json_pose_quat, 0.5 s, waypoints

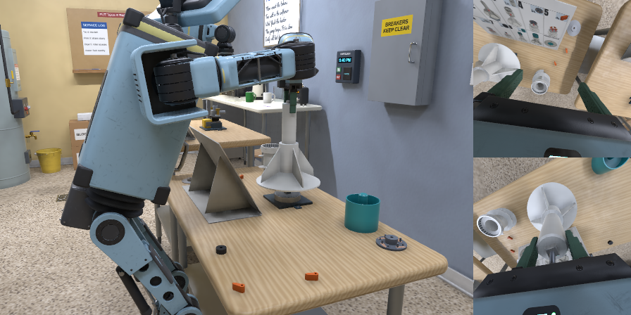R 511 45 351, 0 0 -100, -16 -99 0, 51. L 368 334 421, 0 0 -100, 0 100 0, 110. Base. Camera -125 -1123 494, 34 91 -24, 94 -35 -1
{"right": {"position": [0.511, 0.045, 0.351], "rotation": [0.002, 0.997, -0.081, 0.000], "gripper": 0.051}, "left": {"position": [0.368, 0.334, 0.421], "rotation": [0.001, 0.000, -1.000, 0.000], "gripper": 0.110}, "base": [0.000, 0.000, 0.000]}

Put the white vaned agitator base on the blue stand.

{"right": {"position": [0.510, 0.044, 0.344], "rotation": [-0.001, 0.996, -0.085, 0.002], "gripper": 0.041}, "left": {"position": [0.367, 0.334, 0.421]}}
